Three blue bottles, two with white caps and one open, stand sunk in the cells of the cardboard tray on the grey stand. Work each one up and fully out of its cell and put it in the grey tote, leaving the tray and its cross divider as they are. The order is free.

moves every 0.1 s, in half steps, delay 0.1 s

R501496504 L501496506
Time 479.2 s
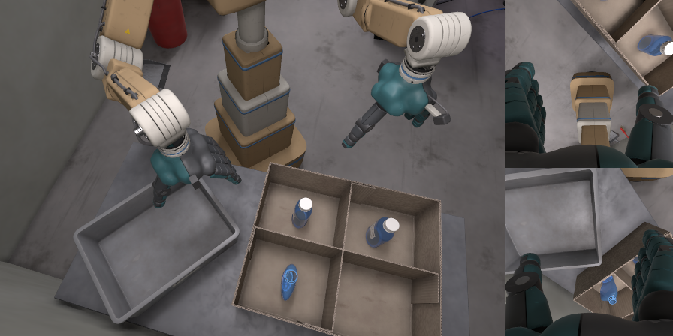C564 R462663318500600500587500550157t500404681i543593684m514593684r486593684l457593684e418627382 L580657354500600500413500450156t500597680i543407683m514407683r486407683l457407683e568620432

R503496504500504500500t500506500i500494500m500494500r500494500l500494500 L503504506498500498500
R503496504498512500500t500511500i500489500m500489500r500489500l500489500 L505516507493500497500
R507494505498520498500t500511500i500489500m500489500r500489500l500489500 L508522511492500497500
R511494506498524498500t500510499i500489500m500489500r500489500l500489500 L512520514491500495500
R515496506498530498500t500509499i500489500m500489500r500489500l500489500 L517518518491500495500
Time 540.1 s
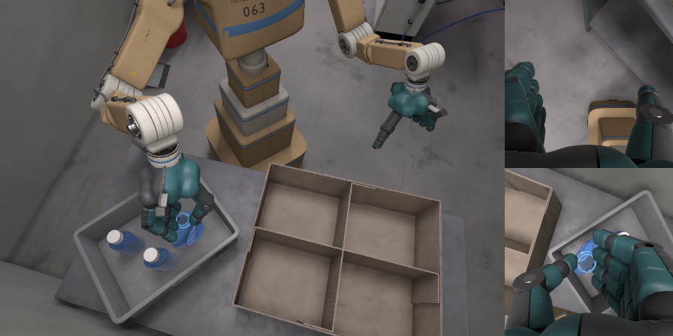C564 R454664298496593463400494495021t500470680i543516684m514516684r486516684l457516684e407646373 L623713384512597477413500450156t500597680i543407683m514407683r486407683l457407683e591689468

R453540553502508498500
R459550551502508500500
R466560543502506500500
R473564534502506500500
R479564525502506500500
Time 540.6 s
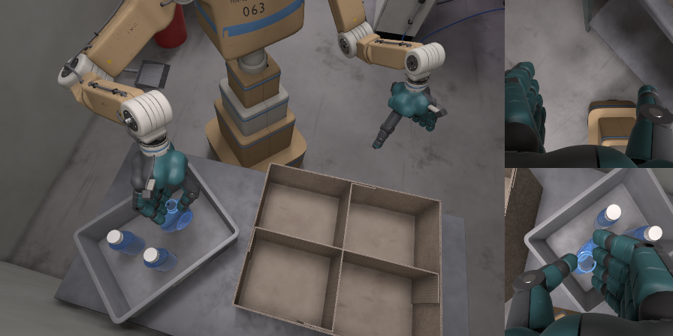C564 R444679309494593463400494501021t500470680i543516684m514516684r486516684l457516684e388644386 L623713384513597477413500450156t500597680i543407683m514407683r486407683l457407683e591689468

R487562518502506500500
R494556511502506500500
R497548507500506500500
R499536504
R499528504500502500500
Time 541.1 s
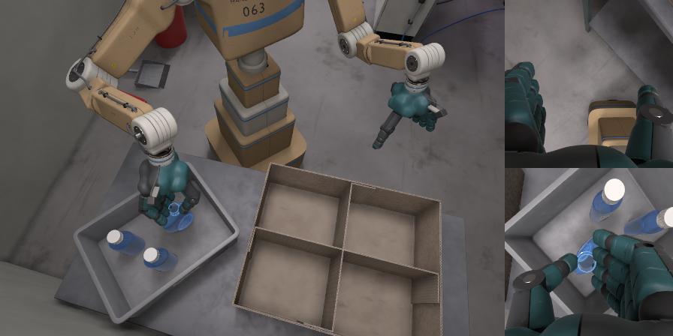C564 R442694311493593464400495506021t500470680i543516684m514516684r486516684l457516684e389653391 L623713384513597477413500450156t500597680i543407683m514407683r486407683l457407683e591689468

R498518502500502500500
R498510502
R498502502
hold
hold
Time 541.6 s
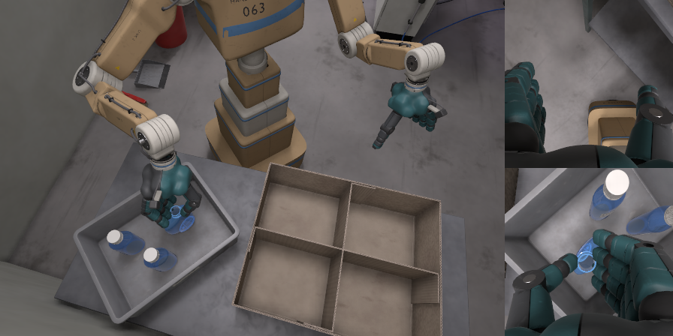C564 R442698311492593465400495507021t500470680i543516684m514516684r486516684l457516684e390656392 L623713384513597477413500450156t500597680i543407683m514407683r486407683l457407683e591689468

hold
hold
hold
R502496502
Rt500513496m500493497r500493497
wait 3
R500498502
R500502502
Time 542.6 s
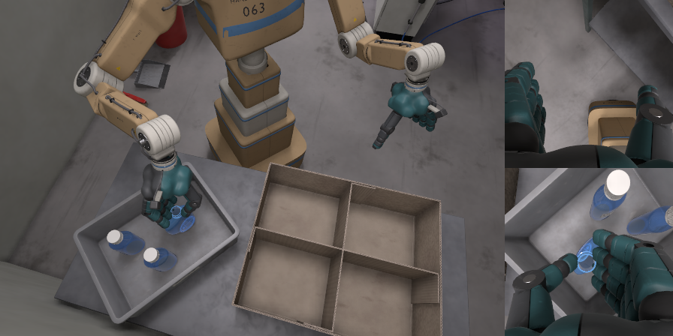C564 R442698311492593465400495507021t500470680i543516684m514516684r486516684l457516684e390657392 L623713384513597477413500450156t500597680i543407683m514407683r486407683l457407683e591689468

R500504502
R499504504
R499504504
R501502504
R500500502
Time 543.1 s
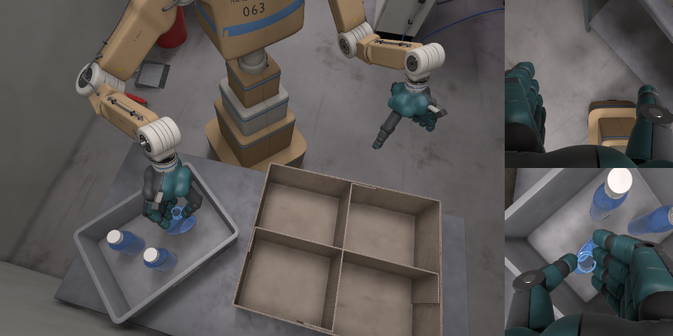C564 R442700311492593465400495507021t500470680i543516684m514516684r486516684l457516684e391659392 L623713384513597477413500450156t500597680i543407683m514407683r486407683l457407683e591689468

R500500502
hold
R501498504
R501498504
R501500504
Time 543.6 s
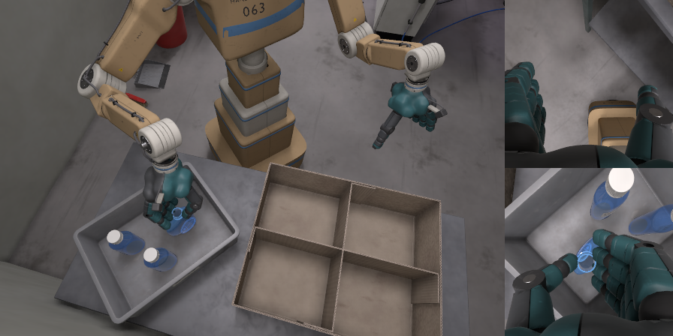C564 R442701311492593465400495507021t500470680i543516684m514516684r486516684l457516684e391659393 L623713384513597477413500450156t500597680i543407683m514407683r486407683l457407683e591689468

hold
R501496504
R498496502
R498496502
hold
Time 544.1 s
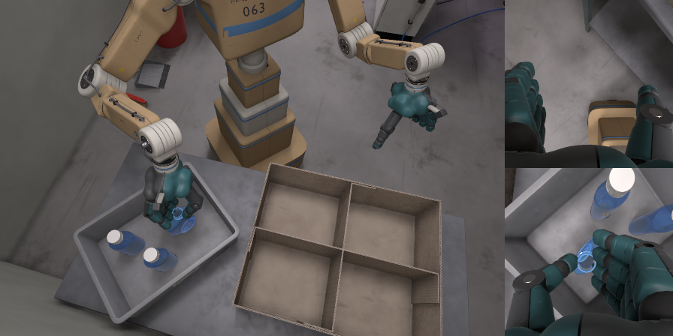C564 R442701311492593465400495507021t500470680i543516684m514516684r486516684l457516684e391659393 L623713384513597477413500450156t500597680i543407683m514407683r486407683l457407683e591689468

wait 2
Rt500508498i500496498m500495498r500495498l500496498
Rt500502500i500499500m500499500r500499500l500499500
Rt500499500i500501500m500501500r500501500l500501500
Rt500499500i500502500m500502500r500502500l500502500
Rt500498500i500502500m500502500r500502500l500502500
Rt500498500i500503500m500503500r500503500l500503500
Rt500493500i500509500m500510500r500510500l500509500
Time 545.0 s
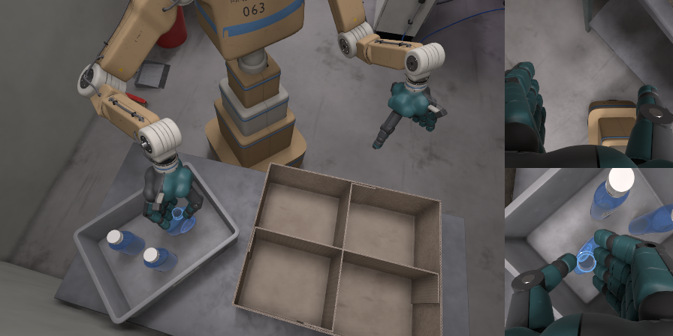C564 R442701311492593465400495507027t500467680i543519684m514519684r486519684l457519684e391659393 L623713384513597477413500450156t500597680i543407683m514407683r486407683l457407683e591689468

Rt500486500i500516500m500516500r500521499l500516500
Ri500516500m500516500r500517500l500516500
Rt500492500i500512499m500512499l500512499
Rt500498500
Rt500501500
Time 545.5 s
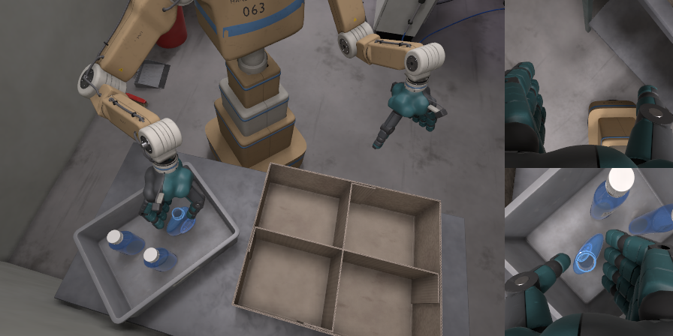C564 R442701311492593465400495507056t500455680i543537684m514537684r486537684l457537684e391659393 L623713384513597477413500450156t500597680i543407683m514407683r486407683l457407683e591689468

Rt500503500i500501500m500501500r500501500l500501500
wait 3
R501492504t500499500i500502500m500502500r500502500l500502500
R501486504t500494500i500507500m500507500r500507500l500507500
R501478504t500488500i500513500m500513500r500513500l500513500
R499474504t500483500i500517500m500517500r500517500l500517500
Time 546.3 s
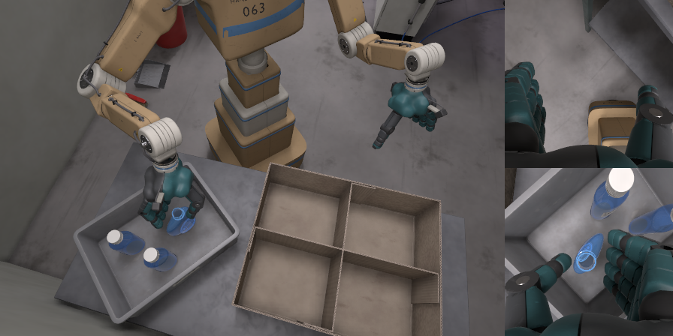C564 R442700311492593464400495507060t500456680i543542683m514542683r486542683l457542683e391658392 L623713384513597477413500450156t500597680i543407683m514407683r486407683l457407683e591689468

R499466504t500480500i500519500m500519500r500519500l500519500
R498460502t500483500i500515500m500515500r500515500l500515500
R498454502
R497448505498500498500
R497446507494500499500
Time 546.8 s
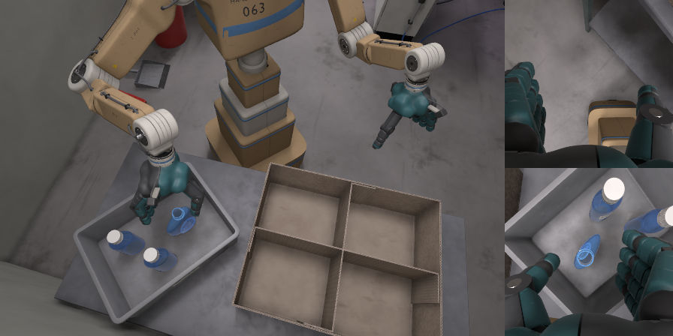C564 R442691311492593464400495507102t500436681i543563684m514563684r486563684l457563684e387649390 L623713384513597477413500450156t500597680i543407683m514407683r486407683l457407683e591689468

R497448507492500501500
R495448507490500501500
R495446507490500501500
R493452509490498499500
R493458507492498499500
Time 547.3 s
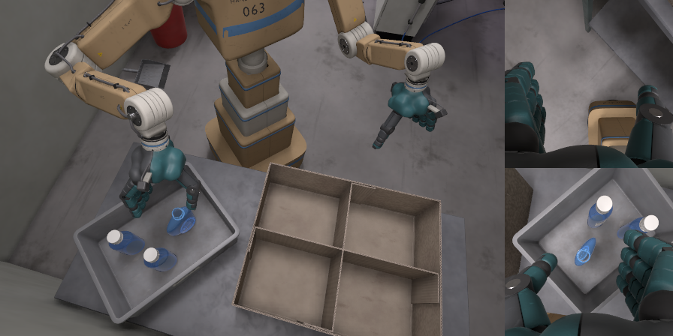C564 R441677312492590457400495508104t500434681i543564684m514564684r486564684l457564684e381633391 L623713384513597477413500450156t500597680i543407683m514407683r486407683l457407683e591689468

R493466507494500501500
R495472507494500501500
R497478507
R497484507498500500500
R497490505
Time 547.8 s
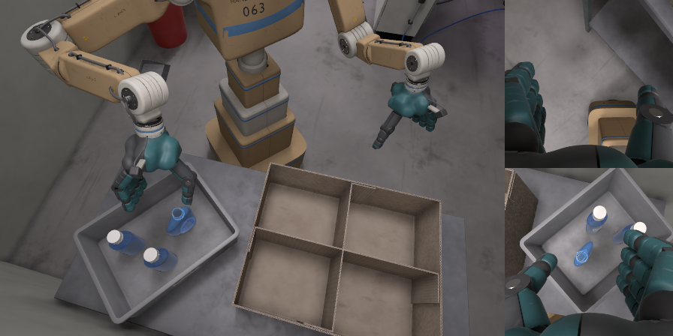C564 R440671313492587452400495507104t500433681i543564684m514564684r486564684l457564684e378623392 L623713384513597477413500450156t500597680i543407683m514407683r486407683l457407683e591689468

hold
hold
hold
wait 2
R497494507
hold
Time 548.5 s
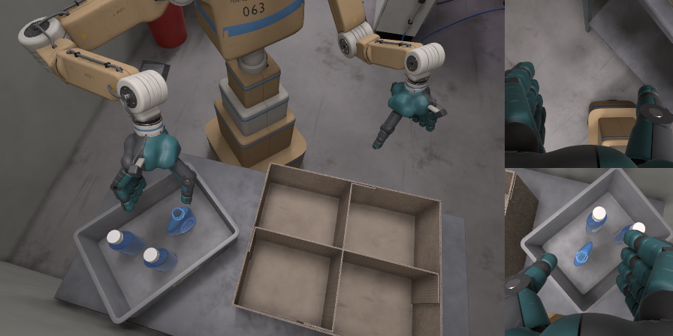C564 R440670313492587452400495508104t500433681i543564684m514564684r486564684l457564684e378622392 L623713384513597477413500450156t500597680i543407683m514407683r486407683l457407683e591689468

hold
hold
hold
hold
hold
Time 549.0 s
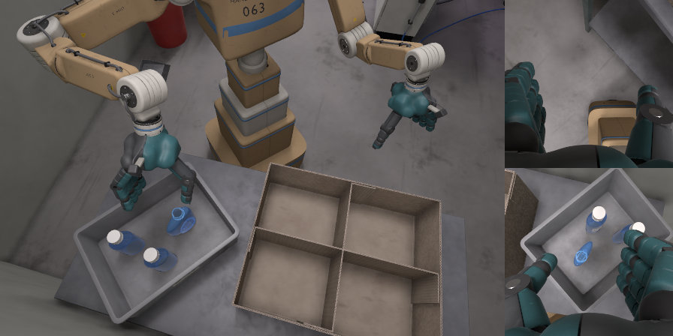C564 R440670313492587452400495508104t500433681i543564684m514564684r486564684l457564684e378622393 L623713384513597477413500450156t500597680i543407683m514407683r486407683l457407683e591689468

hold
hold
hold
hold
hold
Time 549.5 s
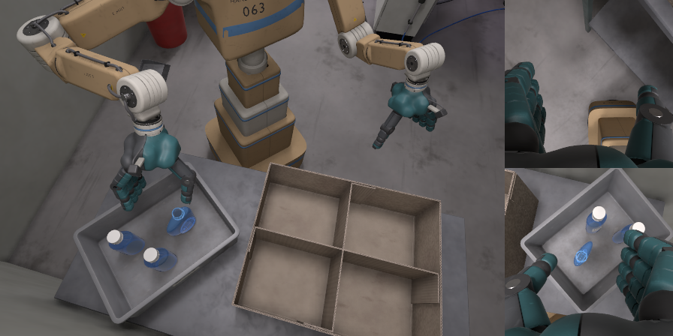C564 R440670313492587452400495508104t500433681i543564684m514564684r486564684l457564684e378622393 L623713384513597477413500450156t500597680i543407683m514407683r486407683l457407683e591689468

done
